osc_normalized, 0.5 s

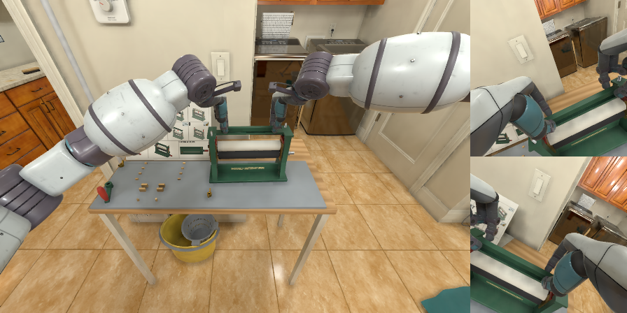R 824 -198 254, 9 11 -99, 99 -4 9, 3, tips 22 41 153, 25 74 156, 9 56 79. L 831 -16 256, 8 -20 -98, -99 5 -9, 3, tips 22 -41 153, 24 -74 155, 9 -55 79. Base. Head -4 38. Camera 220 -6 592, 79 -6 -62, -8 -100 0

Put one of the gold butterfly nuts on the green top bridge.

[-0.160, -0.279, 0.367, -0.049, 0.039, 0.186, 0.61, -0.003, -0.084, -0.001, -0.015, 0.096, -0.004, 0.000, -0.011, 0.050, -0.131, 0.045, 0.232, 0.037, 0.015, -0.314, 0.75, 0.000, 0.054, 0.001, -0.009, -0.056, -0.002, 0.000, 0.000, 0.041, 0.000, 0.000, 0.000, 0.000, 0.000]
